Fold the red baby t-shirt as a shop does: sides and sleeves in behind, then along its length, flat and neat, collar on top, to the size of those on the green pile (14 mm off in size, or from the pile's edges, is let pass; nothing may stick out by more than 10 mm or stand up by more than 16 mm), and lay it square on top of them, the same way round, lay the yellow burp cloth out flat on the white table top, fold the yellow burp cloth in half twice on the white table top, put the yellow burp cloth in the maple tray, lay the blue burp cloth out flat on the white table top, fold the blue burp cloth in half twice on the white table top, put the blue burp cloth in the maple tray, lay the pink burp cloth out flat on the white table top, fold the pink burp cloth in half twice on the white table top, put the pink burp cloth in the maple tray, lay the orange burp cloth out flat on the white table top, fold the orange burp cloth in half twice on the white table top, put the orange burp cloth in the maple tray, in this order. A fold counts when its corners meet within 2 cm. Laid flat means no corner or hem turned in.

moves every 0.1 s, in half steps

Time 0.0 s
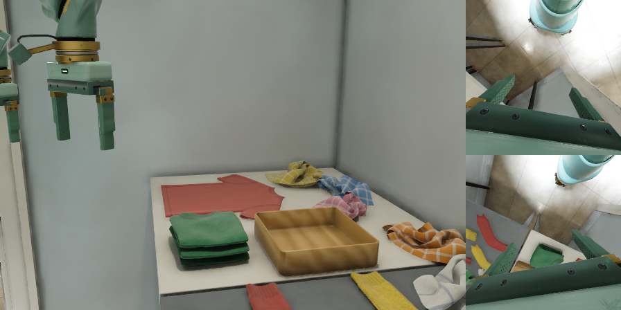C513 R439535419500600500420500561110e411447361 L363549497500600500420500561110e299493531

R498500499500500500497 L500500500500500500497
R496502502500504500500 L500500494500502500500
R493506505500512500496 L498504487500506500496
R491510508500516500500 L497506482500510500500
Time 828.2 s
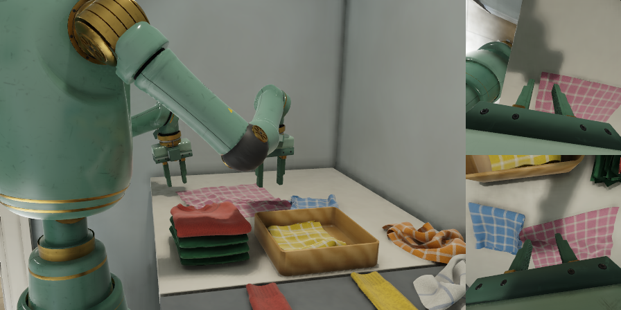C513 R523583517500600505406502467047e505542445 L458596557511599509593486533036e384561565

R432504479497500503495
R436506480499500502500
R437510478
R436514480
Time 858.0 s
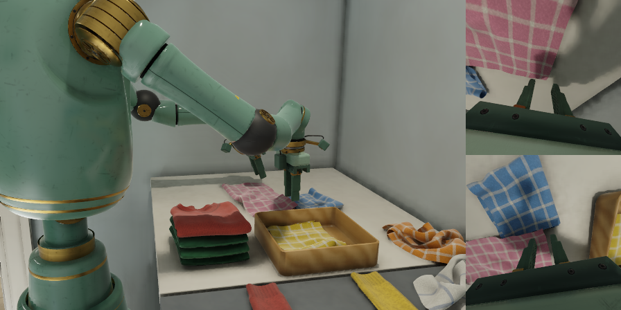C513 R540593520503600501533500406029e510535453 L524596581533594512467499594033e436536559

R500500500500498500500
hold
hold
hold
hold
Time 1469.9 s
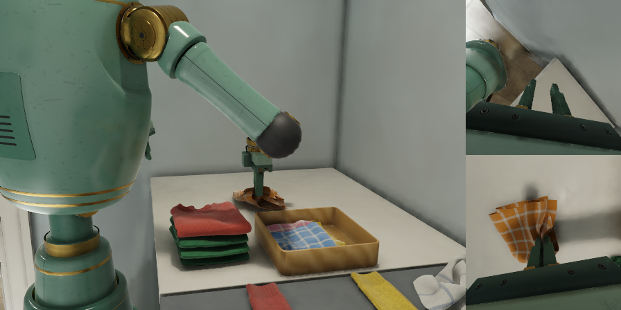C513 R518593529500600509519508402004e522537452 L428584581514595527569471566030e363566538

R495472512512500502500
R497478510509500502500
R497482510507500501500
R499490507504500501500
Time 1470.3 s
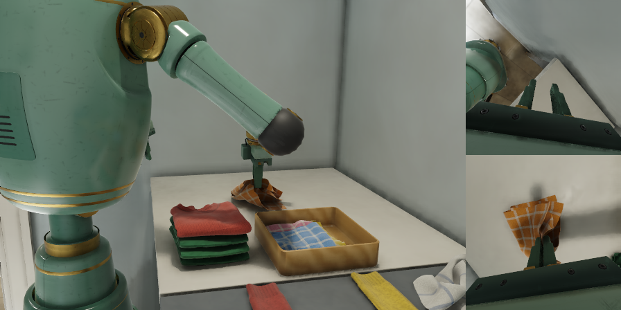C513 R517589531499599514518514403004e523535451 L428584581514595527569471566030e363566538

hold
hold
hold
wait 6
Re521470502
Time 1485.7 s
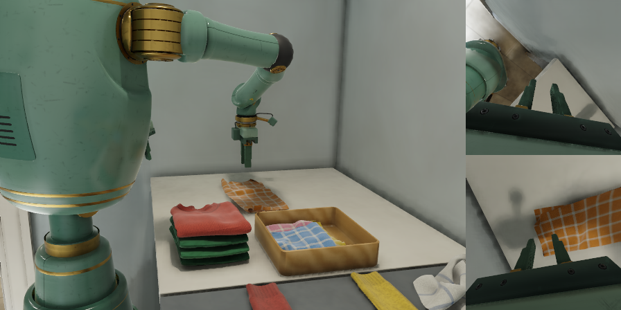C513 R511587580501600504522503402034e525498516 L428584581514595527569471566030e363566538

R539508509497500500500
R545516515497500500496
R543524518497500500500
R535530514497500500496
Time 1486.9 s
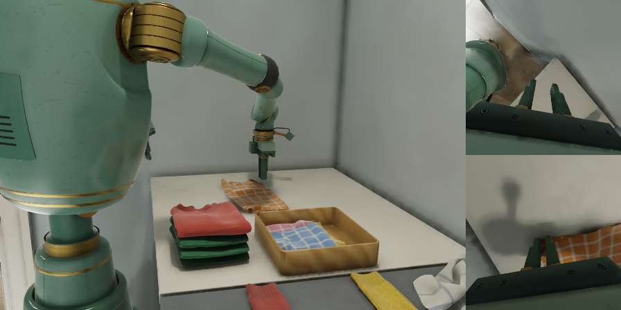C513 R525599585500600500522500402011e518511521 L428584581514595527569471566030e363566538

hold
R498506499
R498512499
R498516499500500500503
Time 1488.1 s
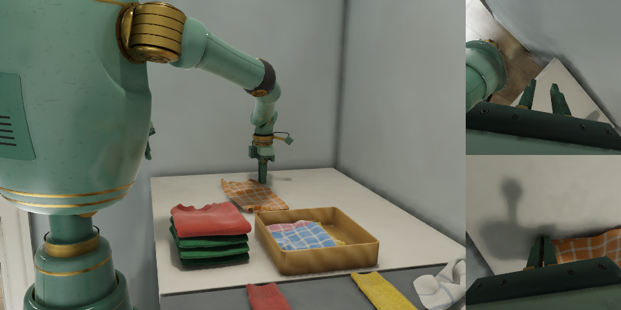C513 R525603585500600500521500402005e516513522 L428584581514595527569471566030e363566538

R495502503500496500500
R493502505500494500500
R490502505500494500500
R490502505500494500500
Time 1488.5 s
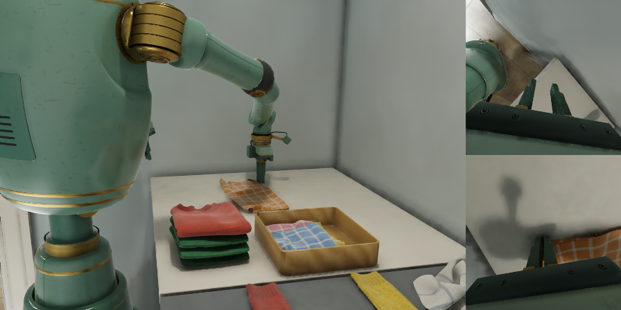C513 R523603586500600500525500403005e515514523 L428584581514595527569471566030e363566538

R492502506500494500500
R491502508500492500500
R489502507500492500500
R489502507500494500500
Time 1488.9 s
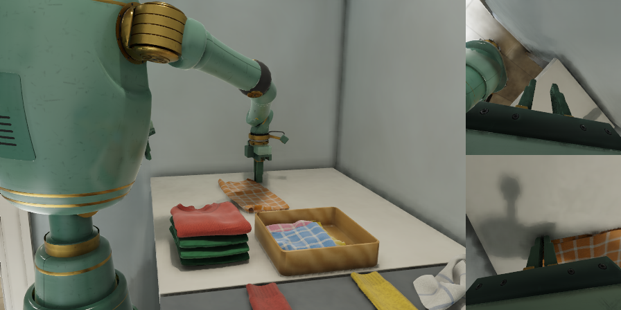C513 R522603588500600500530500405005e513514524 L428584581514595527569471566030e363566538

R492502506500494500500
R493502505
R493500505500496500500
R495502503
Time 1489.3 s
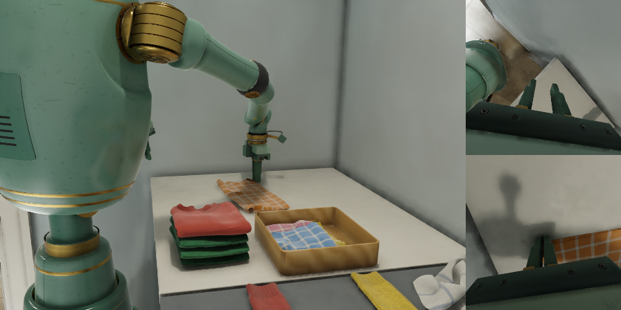C513 R520603589500600500534500406005e512515525 L428584581514595527569471566030e363566538

R497502500
hold
hold
R500492497
R500484497
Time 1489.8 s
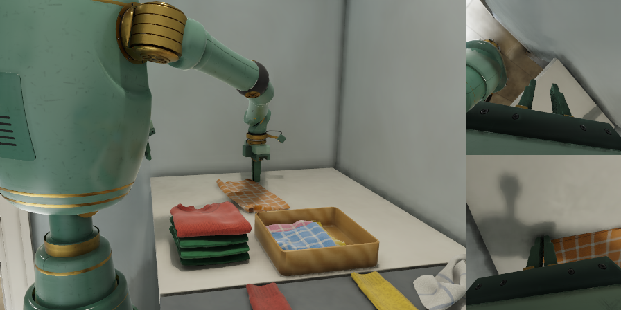C513 R520602589500600500534500406005e512514525 L428584581514595527569471566030e363566538

R501480498
R500480497
R497478497500496500500
R494478495500492500500
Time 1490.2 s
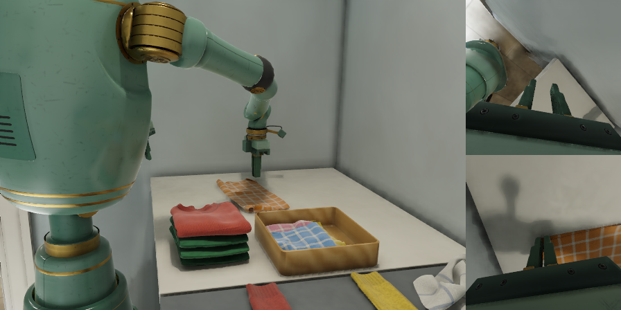C513 R520598589500600500535500406005e515511524 L428584581514595527569471566030e363566538

R488478490501488498500
R482478485501486498500
R476482479501484498500
R471486475500484500500
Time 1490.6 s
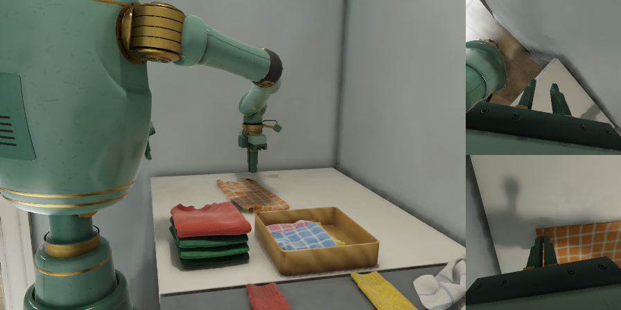C513 R517594586501600501543501410005e520507520 L428584581514595527569471566030e363566538

R468496473500488500500
R466506469e513490488
R469514471e506496492
R477522478e502506494
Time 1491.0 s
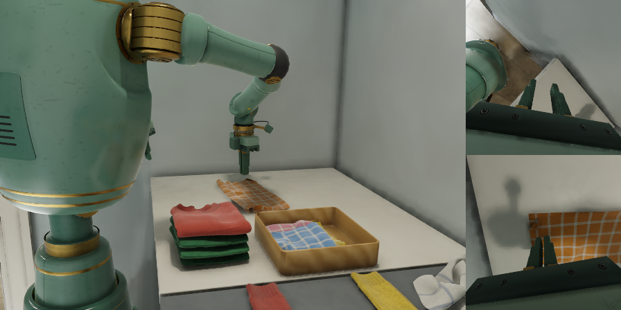C513 R509594579502600502549501413005e523505517 L428584581514595527569471566030e363566538

R488530487
R498530496
R503522503
R505512507
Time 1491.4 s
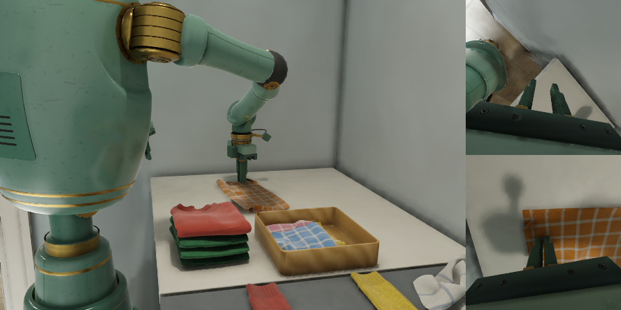C513 R508600578501600501549501413005e522508517 L428584581514595527569471566030e363566538

R511506512
R520504517
R522502521
R520500520
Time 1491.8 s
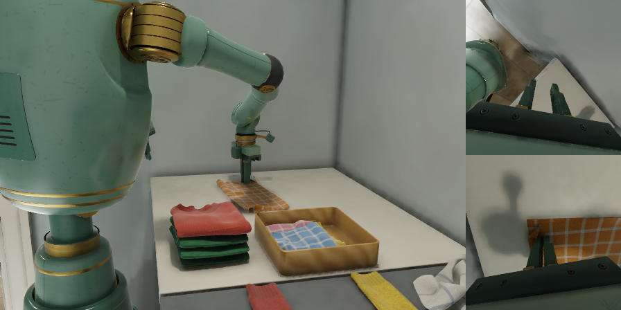C513 R512602582501600501549500413005e520511519 L428584581514595527569471566030e363566538

R516498516
R514498514
R514500512
R509500511
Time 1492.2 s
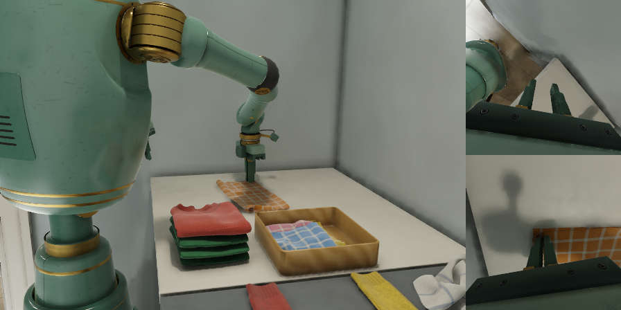C513 R515602585501600501549501413005e517512521 L428584581514595527569471566030e363566538

R508498509
R509498508
hold
hold
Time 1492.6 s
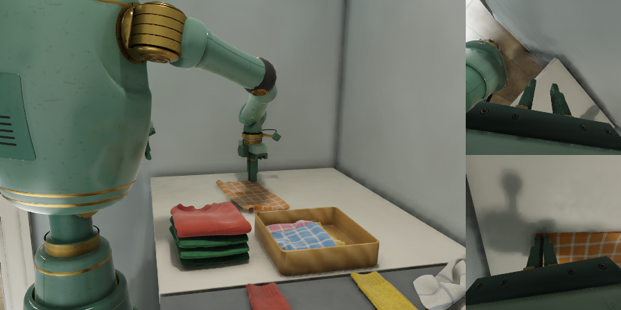C513 R517602587501600501549500413005e516513522 L428584581514595527569471566030e363566538

hold
hold
R499502502
hold
R499502502
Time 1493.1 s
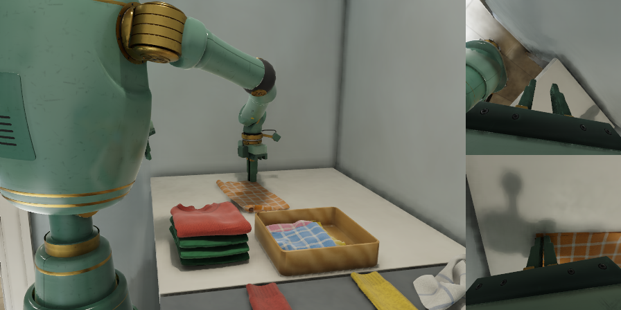C513 R517602587501600501549501413005e516513522 L428584581514595527569471566030e363566538

R500504500
R500504500
R499504502
hold
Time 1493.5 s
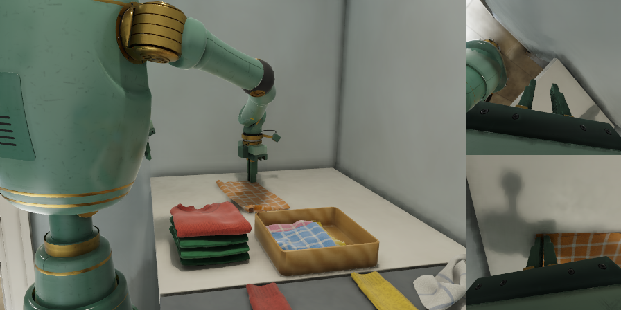C513 R517603587502600502549501413005e515514523 L428584580514595527569471566030e363566538

R500500500
hold
hold
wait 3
R500498497
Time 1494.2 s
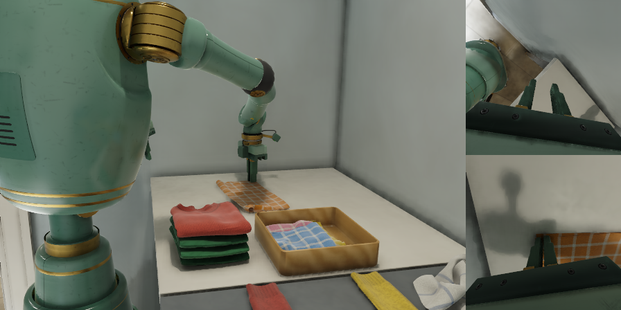C513 R517603587501600501549501413005e515514523 L428584581514595527569471566030e363566538

R500488497498500499500
R501476498498500499505
R501468498500502500500
R498466496500504500510
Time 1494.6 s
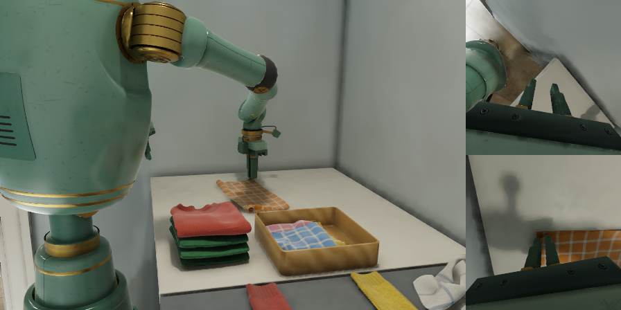C513 R517598587502600501549500413010e517511522 L428584581514595527569471566030e363566538

R491470489500508500500
R484472484499510502508
R479474475499512502500
R473478470500512500506
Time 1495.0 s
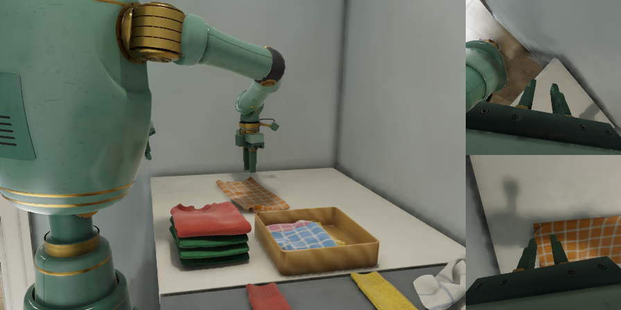C513 R514592583502600501542500409028e522506518 L428584581514595527569471566030e363566538

R470484467500510500500
R472490471499508502500
R483496483
hold
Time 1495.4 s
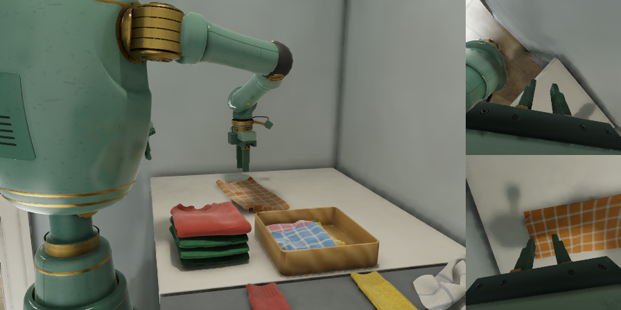C513 R509590578502600501537500407034e525503515 L428584581514595527569471566030e363566538

hold
R500498500500494500500
R498498499500490500496
R498500499500486500500
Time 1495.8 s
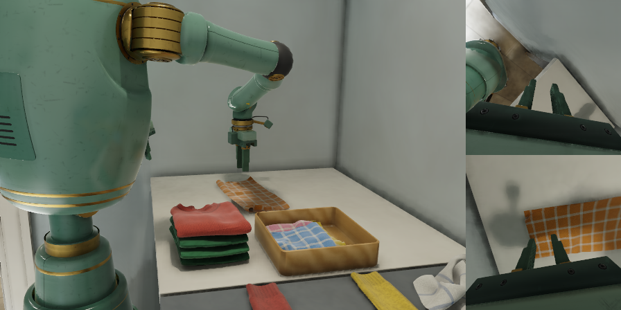C513 R509589578502600501540500409030e525503515 L428584581514595527569471566030e363566538

R500502500500484500500
R500502500500482500500e498498506
R500502500500480500496
R502504501499480502500
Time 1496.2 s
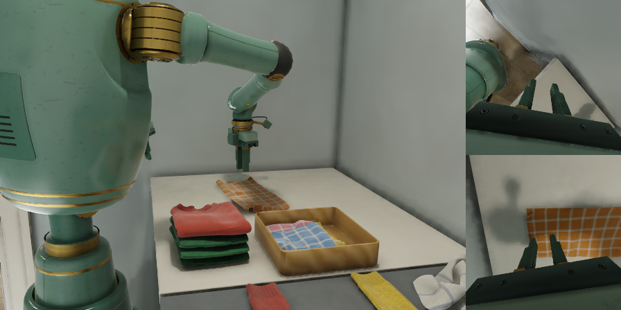C513 R509590578502600501551500414026e525503515 L428584581514595527569471566030e363566538

R504506501499480502496
R503508503500478500500
R503508503500476500496
R502510504500476500500
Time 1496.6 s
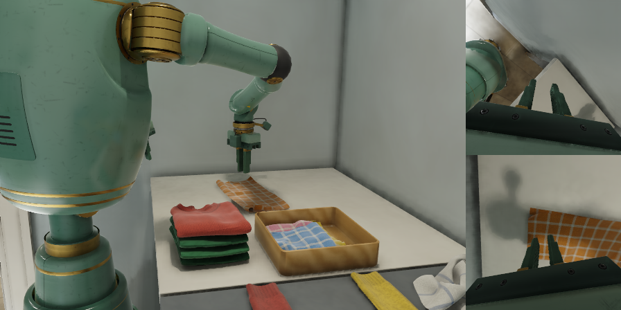C513 R509592578501600500567499425018e524505515 L428584581514595527569471566030e363566538

R502512504500478500500
R505512504500478500500
R505514504500478500500
R503520505502482501500
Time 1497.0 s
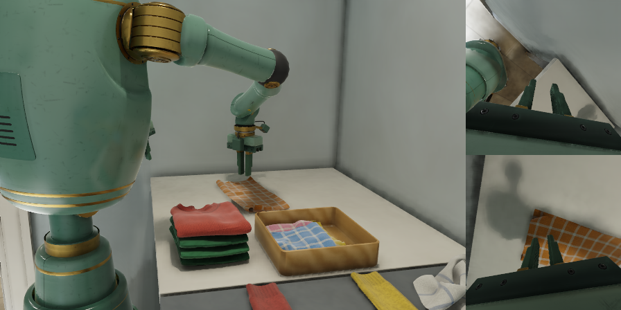C513 R510595579501600500579499438018e523508516 L428584581514595527569471566030e363566538

R503526505502488501496
R506526508500494500500
R510522513500498500496
R513514524
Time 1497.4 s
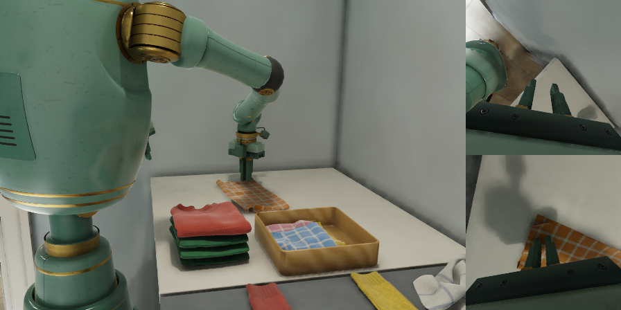C513 R511600581500600500582500443010e520512518 L428584581514595527569471566030e363566538

R515504529
R509500518
R503498505
hold
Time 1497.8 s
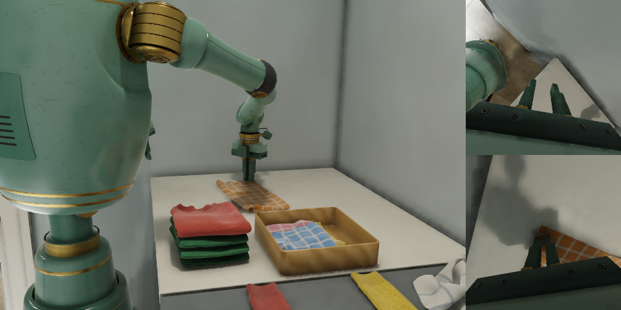C513 R514601586500600500582500443010e516514521 L428584581514595527569471566030e363566538

R501498498500500500497
hold
R500500500
R499508502501500498504
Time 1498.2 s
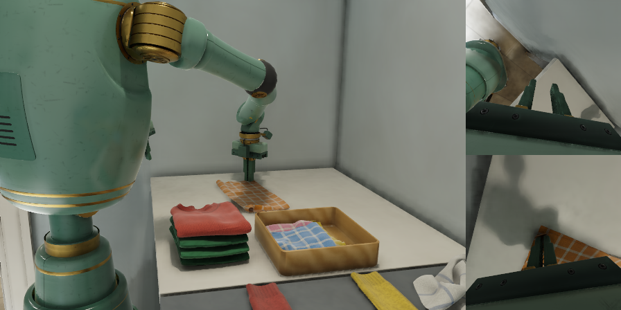C513 R514601586500600500582500443004e516514521 L428584581514595527569471566030e363566538

R499514504
R500514503
R498514499
hold
